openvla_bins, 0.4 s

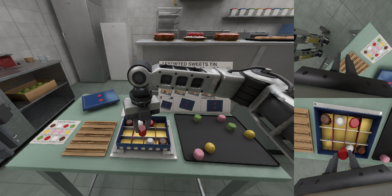R -18 111 389, 0 85 53, 95 -16 25, 31. L -336 122 250, 0 84 54, -44 -48 76, 16. Base. Camera 1269, 0 -84 -54

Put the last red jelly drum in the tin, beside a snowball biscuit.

114 149 137 128 128 128 72 128 128 128 128 128 128 37 128 128 128
